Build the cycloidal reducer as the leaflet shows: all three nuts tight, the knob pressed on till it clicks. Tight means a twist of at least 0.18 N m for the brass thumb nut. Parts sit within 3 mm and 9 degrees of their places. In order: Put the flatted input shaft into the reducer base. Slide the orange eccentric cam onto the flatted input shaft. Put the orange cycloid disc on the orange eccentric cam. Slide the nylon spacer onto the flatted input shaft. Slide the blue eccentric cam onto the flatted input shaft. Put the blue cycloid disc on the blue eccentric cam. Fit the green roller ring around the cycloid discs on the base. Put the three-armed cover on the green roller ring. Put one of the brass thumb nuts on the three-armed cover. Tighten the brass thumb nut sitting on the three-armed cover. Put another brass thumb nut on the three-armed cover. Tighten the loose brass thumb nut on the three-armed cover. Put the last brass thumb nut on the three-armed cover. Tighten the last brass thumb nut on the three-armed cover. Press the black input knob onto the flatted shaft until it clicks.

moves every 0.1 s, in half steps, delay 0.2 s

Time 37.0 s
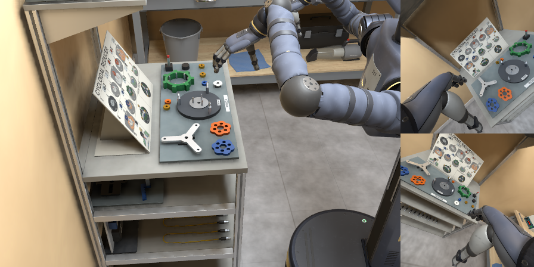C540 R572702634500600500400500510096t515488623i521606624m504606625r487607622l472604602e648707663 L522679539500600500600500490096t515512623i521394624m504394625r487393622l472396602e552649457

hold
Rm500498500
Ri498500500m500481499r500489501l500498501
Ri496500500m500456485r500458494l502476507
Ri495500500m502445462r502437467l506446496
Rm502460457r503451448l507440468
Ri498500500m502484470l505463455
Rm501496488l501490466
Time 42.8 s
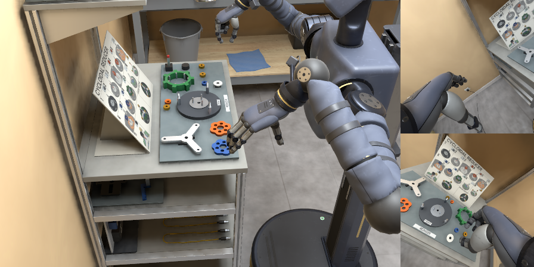C540 R516703624502600497400501492011t515528625i515565626m506544575r490540566l479539559e588707663 L528679452500600500600500503096t515512623i521394624m504394625r487393622l472396602e587670391

R464508497492484495500e478500498
R460510496490484495500e475500497
R456512498490484497500e470502494
R452512497490482497500e469498497
R447514497490480497500e466496496
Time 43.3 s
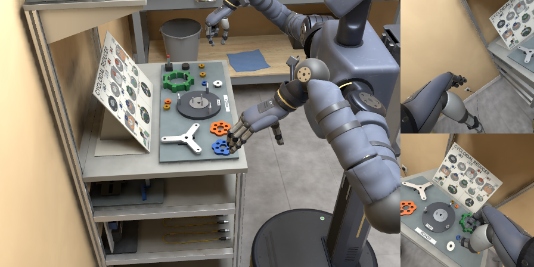C540 R507705623506599490402504479011t515528625i515565626m506544575r490540566l479539559e581706662 L528679452500600500600500503096t515512623i521394624m504394625r487393622l472396602e587670391

R444516498490480497500e464494495
R441518501490482497500e464492495
R439520504491484499500e466490496
R438522507492486501500e466486496
R438524511494486502500e466484496
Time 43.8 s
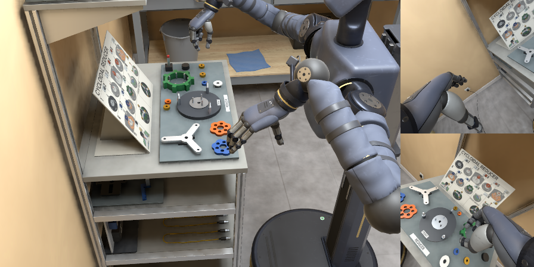C540 R492709623512598484408505462011t515528625i515565626m506544575r490540566l479539559e571704661 L528679452500600500600500503096t515512623i521394624m504394625r487393622l472396602e587670391

R438524517497488503500e469478497
R440524523497490503500e471478496
R442524529500494504500e473474497
R445524536502496506500e476472499
R450522543504498505500e480470499
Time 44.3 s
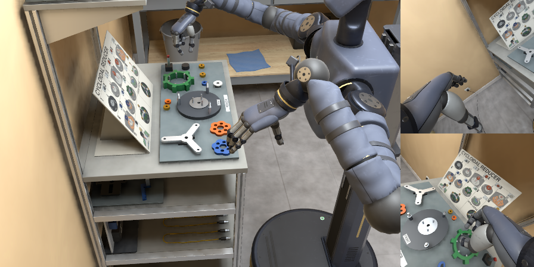C540 R476716628512598482412502452011t515528625i515565626m506544575r490540566l479539559e562698660 L528679452500600500600500503096t515512623i521394624m504394625r487393622l472396602e587670391

R455520550507500506500e480470499
R459516554507502508500e485472499
R464514557507502508500e485472499
R470512561509504507500e487470501
R474508561511506506500e489474500
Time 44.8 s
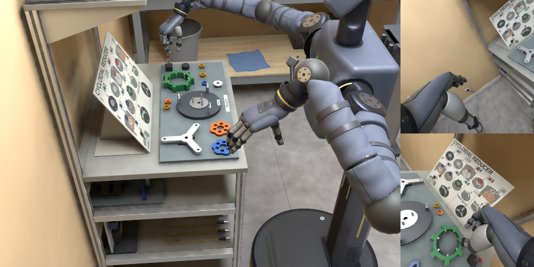C540 R464721641508599487412500452011t515528625i515565626m506544575r490540566l479539559e557691659 L528679452500600500600500503096t515512623i521394624m504394625r487393622l472396602e587670391

R478504560511506506500e496476500
R483502556511504506500e496478500
R488500554510504505500e496480500
R492498546508504505500e498486501
R495498536506504504500e498490501
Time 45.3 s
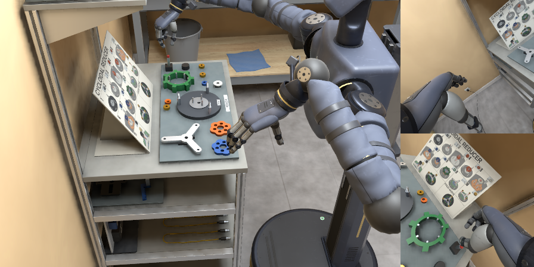C540 R458722657502600496410500455011t515528625i515565626m506544575r490540566l479539559e554684659 L528679452500600500600500503096t515512623i521394624m504394625r487393622l472396602e587670391

R496498529505504502500e500490500
R496498519e499494498
R498500507503500501500e500496500
R501502502
hold
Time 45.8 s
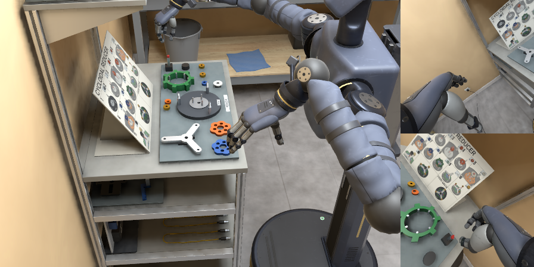C540 R457722664500600500410500457011t515528625i515565626m506544575r490540566l479539559e554682659 L528679452500600500600500503096t515512623i521394624m504394625r487393622l472396602e587670391

hold
hold
R500516500
R500534500
R500550500
R499556498
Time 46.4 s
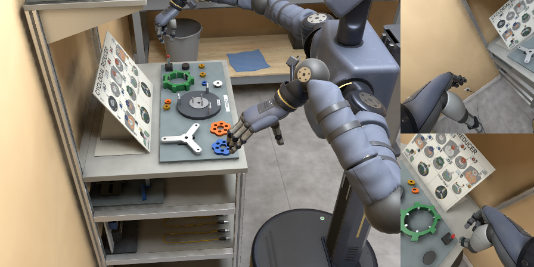C540 R457726664500600500410500457011t515528625i515565626m506544575r490540566l479539559e554683659 L528679452500600500600500503096t515512623i521394624m504394625r487393622l472396602e587670391

R500548500
R500530500
R502514499
hold
hold
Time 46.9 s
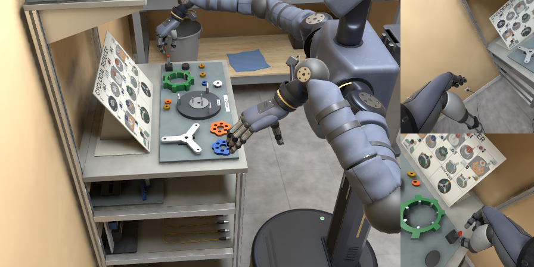C540 R457736664500600500410500457011t515528625i515565626m506544575r490540566l479539559e555687659 L528679452500600500600500503096t515512623i521394624m504394625r487393622l472396602e587670391

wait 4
R500510500
R501522497
R501532497
R500532500
R500526500
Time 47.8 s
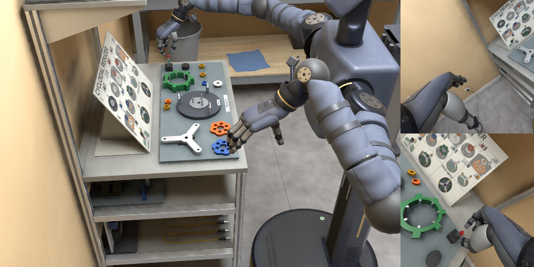C540 R458740664500600500410500457011t515528625i515565626m506544575r490540566l479539559e555688659 L528679452500600500600500503096t515512623i521394624m504394625r487393622l472396602e587670391

R499516498
hold
hold
hold
Rt500506500i500495500
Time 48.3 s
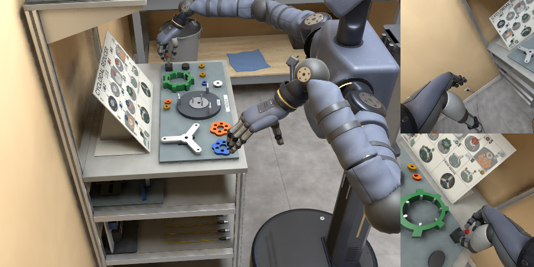C540 R457744664500600500410500457011t515528625i515565626m506544575r490540566l479539559e554690658 L528679452500600500600500503096t515512623i521394624m504394625r487393622l472396602e587670391

hold
Rt500506500i500494500
Rt500505500i501494500
Rt500505500i501494500
Rt500502499i500497499
Rt501506497i501494497m500500498r500500499
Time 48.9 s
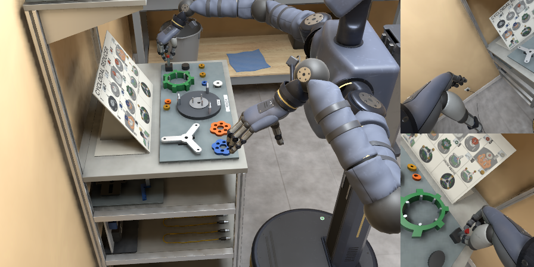C540 R457744664500600500410500457001t515534625i516558626m506544575r490540566l479539559e554690658 L528679452500600500600500503096t515512623i521394624m504394625r487393622l472396602e587670391

Rt502511496i502490496m500500497r500500497l500500498
Rt501513496i502489496m500500497
Rm500500497r500500497l501500497
Rt501511496m500500497r500500497
Rm500500497r500500497l501500498
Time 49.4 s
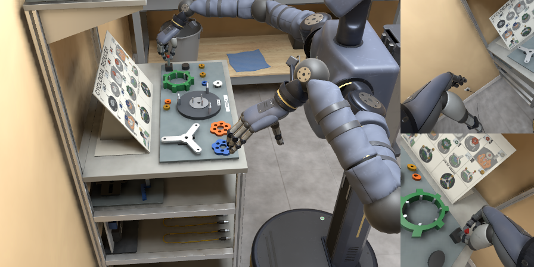C540 R457744664500600500410500457000t515536624i516558625m506544571r490540563l479539557e554690658 L528679452500600500600500503096t515512623i521394624m504394625r487393622l472396602e587670391

Rm500500497r500500497l500500498
R500498500
R500494500t501511497m500500497r500500497l500500498
R500484500
R502472499m500500497r499501498l500501498
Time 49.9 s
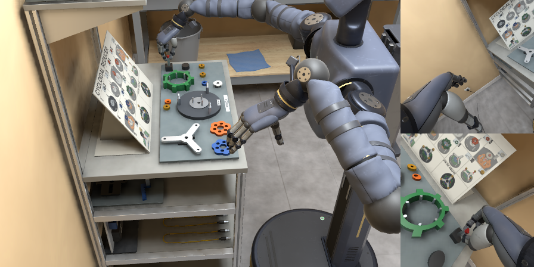C540 R457743664500600500410500457000t515536624i516557625m506544567r491540559l479539554e554689658 L528679452500600500600500503096t515512623i521394624m504394625r487393622l472396602e587670391

R505462492500502500500
R513454478500506500500m500501498l500501499
R524458456500512500500m500501498r500502499l500501499
R535474431500520500500
R544488414500526500500
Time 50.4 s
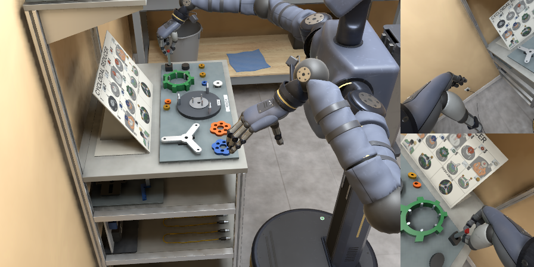C540 R461733657500600500407500463001t515536624i516557625m506545563r490541557l478541551e560686661 L528679452500600500600500503096t515512623i521394624m504394625r487393622l472396602e587670391

R548492409498528501500
R547492405498528501500
R545492406498528501500
R545492406498528501500
R546492407498528501500e498492501
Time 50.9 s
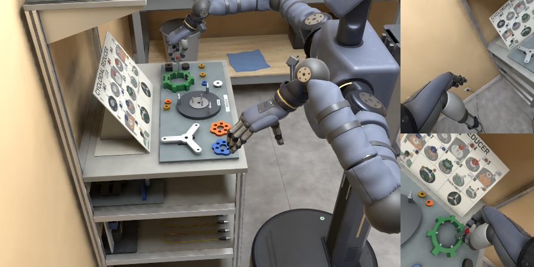C540 R473731633499600500401499488001t515536624i516557625m506545563r490542556l478541551e571682666 L528679452500600500600500503096t515512623i521394624m504394625r487393622l472396602e587670391

R548490407497528499500
R546490407499528498500
R544492408500526500500
R542492413500526500500
R537494424498524501500
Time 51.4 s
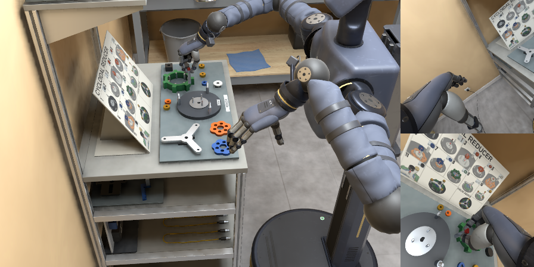C540 R484729610498600501401498510001t515536624i516557625m506545563r490542556l478541551e567682665 L528679452500600500600500503096t515512623i521394624m504394625r487393622l472396602e587670391

R531500437498520501500
R522506457499512498500
R511514479499506498500
R503514492
hold
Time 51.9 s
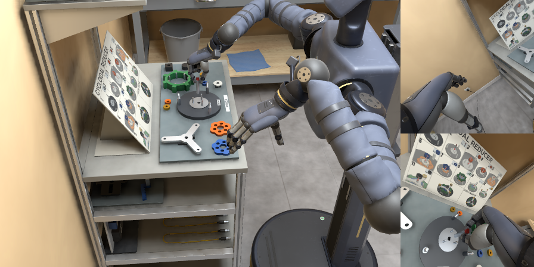C540 R490730596498600500403498526001t515536624i516557625m506545563r490542556l478541551e557686660 L528679452500600500600500503096t515512623i521394624m504394625r487393622l472396602e587670391

hold
R500500500
hold
Rt502511496r500501499l500501500
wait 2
R502510499
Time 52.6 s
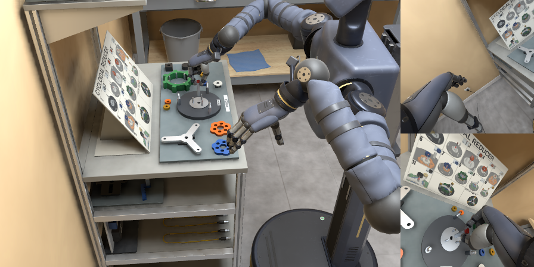C540 R490731596498600500403498525001t515536624i516558625m506545563r490543556l478542551e557687660 L528679452500600500600500503096t515512623i521394624m504394625r487393622l472396602e587670391

R502522499
R502530499
R500530500
R500524500
R500514500
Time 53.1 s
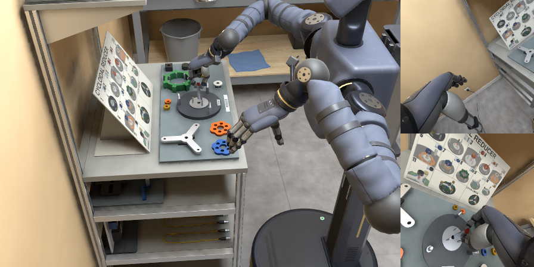C540 R491736596498600500403498525001t516536624i516557625m506545563r490543556l478542551e557689660 L528679452500600500600500503096t515512623i521394624m504394625r487393622l472396602e587670391

R500508500
R500508500
R500508500
R500506500
R502506499
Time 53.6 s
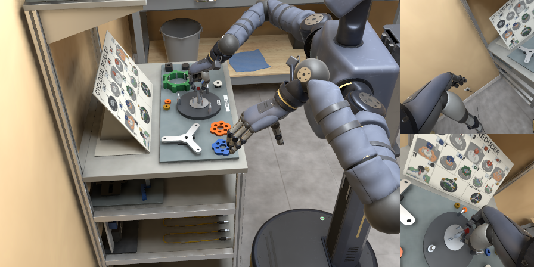C540 R490739596498600500403498525000t516536624i516558625m506545563r490543556l478542551e557690660 L528679452500600500600500503096t515512623i521394624m504394625r487393622l472396602e587670391

hold
hold
hold
R500500500
R500496500e499490503
R500492500
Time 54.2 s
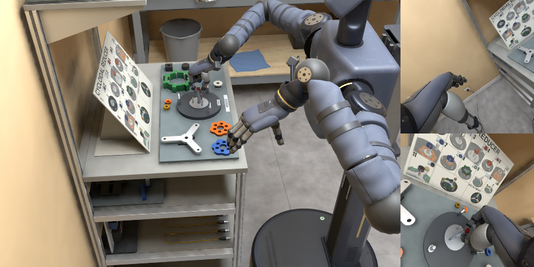C540 R491739596498600500403498526000t516536624i516558625m506545563r490543556l478542551e557690660 L528679452500600500600500503096t515512623i521394624m504394625r487393622l472396602e587670391

R500490500
hold
hold
hold
hold
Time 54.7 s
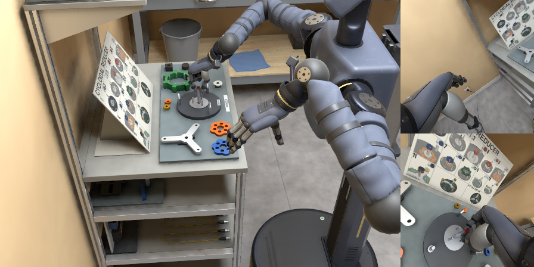C540 R491738596498600500403498525001t516536624i516558625m506545563r490543556l478542551e557688660 L528679452500600500600500503096t515512623i521394624m504394625r487393622l472396602e587670391

hold
R503500501501498502500
R503502501501496504500
R502502499502496506500
R502502499
R500504500t501510497i502488496
R500506500
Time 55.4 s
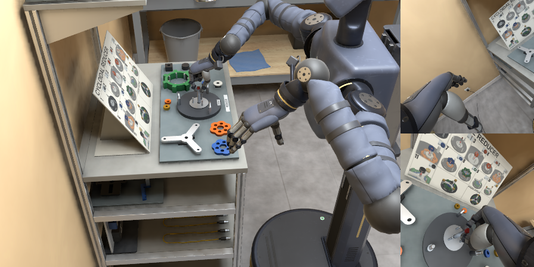C540 R491738596495600501403495523001t516536624i516558625m506545563r490543556l478542551e558688660 L528679452500600500600500503096t515512623i521394624m504394625r487393622l472396602e587670391

R500508500
R500506500
R500504500
hold
hold
